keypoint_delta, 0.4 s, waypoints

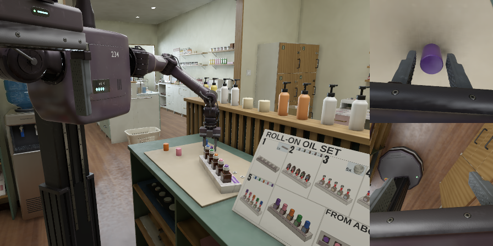R -166 51 268, 0 100 0, -43 0 -90, 110. L 134 439 1245, 0 100 0, 98 0 -20, 45. Base. Camera 478, 0 23 97, 100 1 0

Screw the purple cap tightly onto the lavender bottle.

R500500500501500500501500500 L501500499477500506522500496 B500500500
